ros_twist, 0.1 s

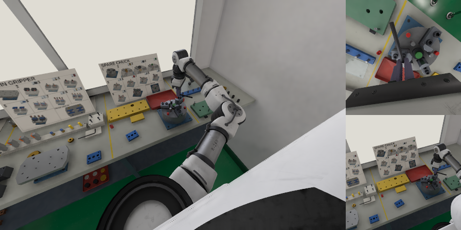R 750 -321 1010, 0 0 -100, -69 73 0, 7. Base. Head -26 49. Camera 241 -34 1471, 59 -29 -75, -44 -90 0

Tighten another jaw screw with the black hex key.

twist: {linear: {x: 0.000, y: 0.000, z: 0.000}, angular: {x: -0.01, y: 0.00, z: 1.87}}
gripper: {position: 0.000}
cmd_vel: {linear: {x: 0.000, y: 0.000}, angular: {z: 0.00}}
head: {pan: 0.00, tilt: 0.00}
